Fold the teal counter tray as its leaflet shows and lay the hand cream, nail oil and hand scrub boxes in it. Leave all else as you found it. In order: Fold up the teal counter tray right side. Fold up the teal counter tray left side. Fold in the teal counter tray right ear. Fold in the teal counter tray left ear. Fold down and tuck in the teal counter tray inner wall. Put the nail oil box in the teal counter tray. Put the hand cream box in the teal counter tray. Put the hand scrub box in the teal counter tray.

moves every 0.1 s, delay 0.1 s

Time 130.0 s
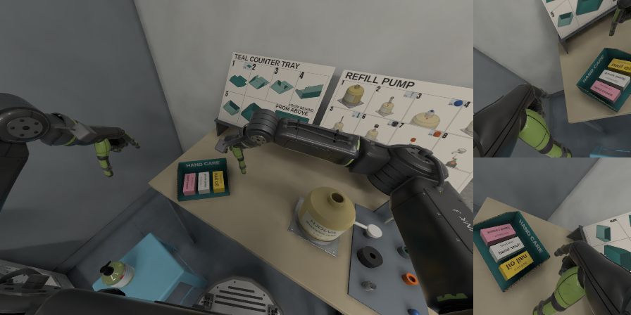C545 R500600344499600500446500584071t515488623i515605623m507543574r490540566l479539560e587559298 L419582330501600500479500402072t515512623i515394624m506456574r490460566l478461560e378579258 E508545

hold
hold
hold
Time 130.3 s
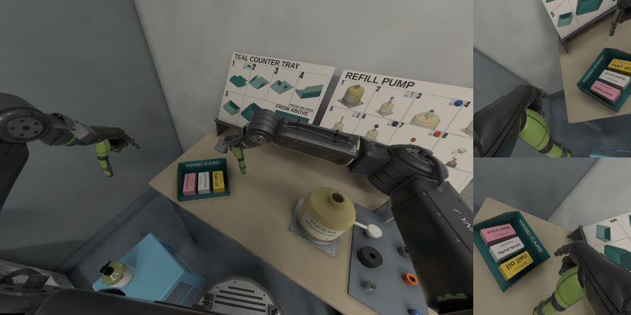C545 R500600344499600500446499584071t515488623i515605623m507543574r490540566l479539560e587559298 L419582330501600500479500402072t515512623i515394624m506456574r490460566l478461560e378579258 E508545

hold
hold
hold
hold
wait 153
done
